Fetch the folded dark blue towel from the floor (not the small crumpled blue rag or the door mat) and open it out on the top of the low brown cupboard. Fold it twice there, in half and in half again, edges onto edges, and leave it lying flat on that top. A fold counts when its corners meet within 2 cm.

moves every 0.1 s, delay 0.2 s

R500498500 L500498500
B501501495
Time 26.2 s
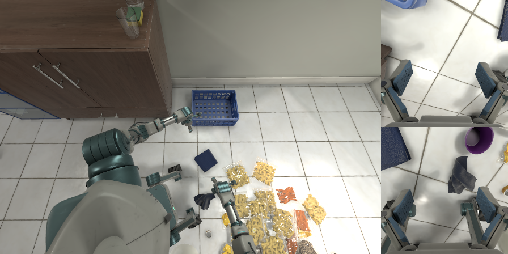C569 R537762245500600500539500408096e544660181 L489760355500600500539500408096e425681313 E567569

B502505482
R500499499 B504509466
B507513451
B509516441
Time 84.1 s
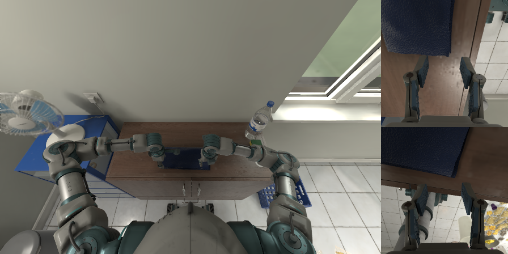C555 R519690326500600500598500518054e595648309 L457692329500600500497500400051e382621306 E500555

R501498499500506500500 L500498499
hold
hold
hold
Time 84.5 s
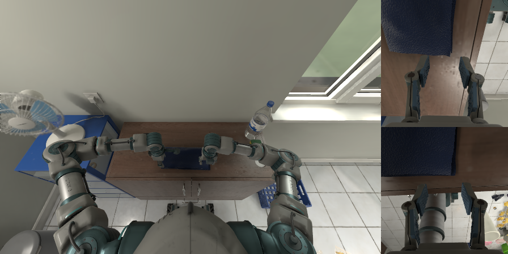C555 R519689327500600500600500498054e596646309 L457692330500600500497500400048e382621306 E500555

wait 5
R501498499
hold
hold
hold
R503509512501501502497
R505519525501501504494
R506523530500500504500
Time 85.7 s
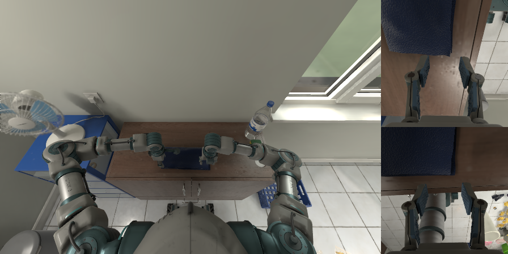C555 R520691329499600500600501497054e596647308 L457692330500600500497500400048e382621306 E500555

R506524528500500504500
R504529517
R502532506
R500526500
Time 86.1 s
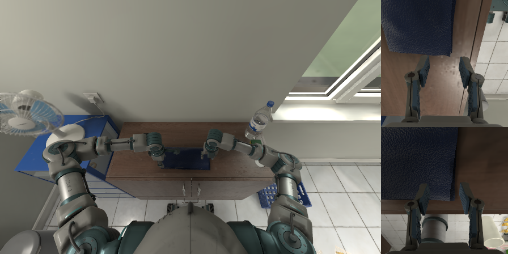C555 R521700339494600499600506497048e597649306 L457692330500600500497500400048e382621306 E500555

R500516498501500500493
R499506499501500501500
R498503499500500501487
R498503499500500501500
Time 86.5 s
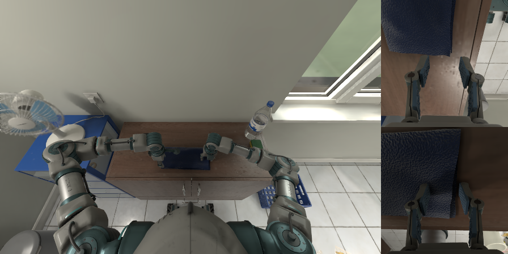C555 R521710340493600500600507497044e596654305 L457692330500600500497500400048e382621306 E500555

R499503499500500501490
R498503499500500501490
R499503499500500501490
R498503499
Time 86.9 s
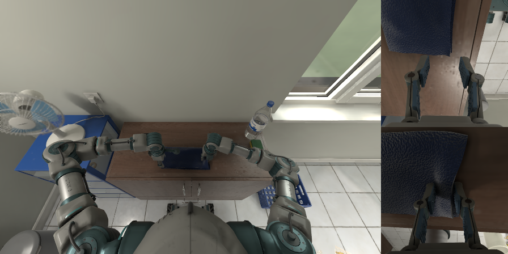C555 R519709341490599501599510498026e597654305 L457692330500600500497500400048e382621306 E500555

R499504499499500500493
R498504499
R498504498500500499493
R497504498500500499494
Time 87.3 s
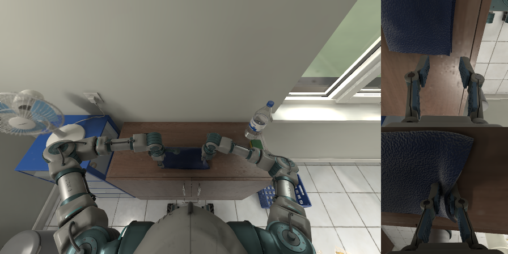C555 R518709341488599500599512498013e596655305 L457692330500600500497500400048e382621306 E500555

R497504499
hold
hold
hold
